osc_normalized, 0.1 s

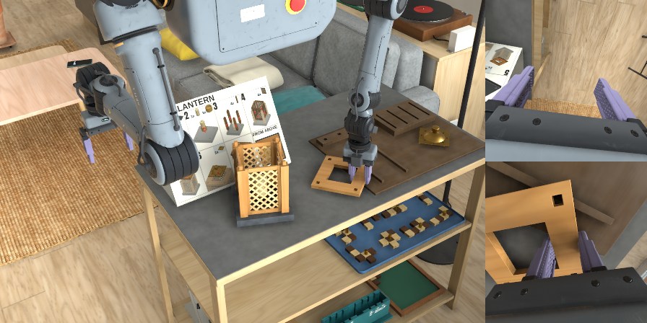R 119 -436 845, 0 -9 -100, -81 -59 6, 37. L 275 280 1131, 0 0 -100, 0 100 0, 94. Base. Camera -991 533 1966, 72 -36 -59, -48 -87 -5

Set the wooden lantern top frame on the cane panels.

[0.000, 0.000, 0.024, 0.000, 0.000, 0.000, 0.42, 0.000, 0.000, 0.000, 0.000, 0.000, 0.000, -1.00, 0.000, 0.000, 0.000]
